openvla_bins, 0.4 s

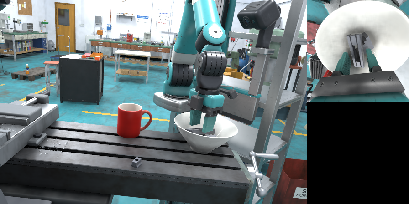R 148 69 708, -9 95 31, 57 30 -76, 44. Camera 1417, 9 -95 -31

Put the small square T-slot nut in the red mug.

88 108 90 130 104 120 118
